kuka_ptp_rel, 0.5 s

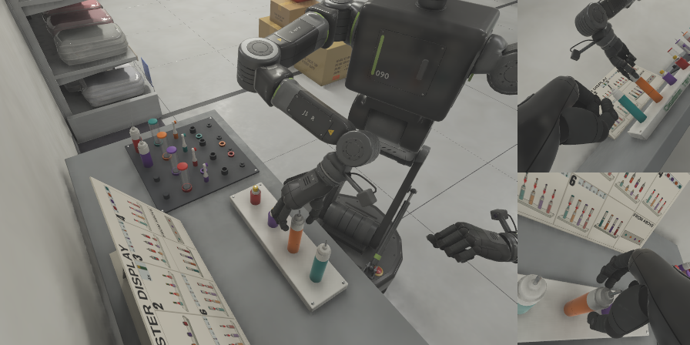R joints 91 9 -98 89 57 -102 123, 506 -20 134, 0 0 -100, 73 -68 0, 42, tips 15 18 124, 24 75 125, 7 75 125, -10 41 65, -21 39 59. L joints 12 82 -50 110 28 38 19, 388 250 117, 55 -57 -61, -25 58 -77, 0, tips 35 -65 102, 21 -42 64, 6 -40 64, -10 -38 59, -22 -37 55. Torso joints 279. Base. Camera 916 159 741, -57 -40 -72, -59 80 2

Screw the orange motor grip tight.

R: PTP_REL {A1 3.56, A2 14.92, A3 -4.37, A4 13.36, A5 -5.55, A6 33.17, A7 -40.48}
L: PTP_REL {A1 0.00, A2 0.23, A3 0.08, A4 0.15, A5 0.16, A6 0.06, A7 -0.01}
SET_torso({t1 -1.3})
